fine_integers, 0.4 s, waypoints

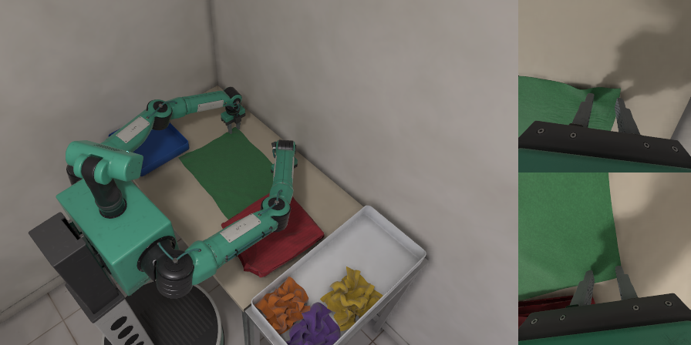R 757 -50 23, 0 0 -100, 99 -13 0, 36. L 807 334 23, 0 0 -100, 99 -12 0, 36. Base. Camera -114 -799 1543, 43 44 -79, 72 -69 0
75657,-4996,2287,23546,20761,-58,3613,80699,33399,2270,-23513,-20825,56,3627,0,0,0

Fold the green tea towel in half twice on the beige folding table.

75643,-5028,2371,23545,20761,-60,3613,80515,33478,2342,-23513,-20827,50,3627,10,-6,-3
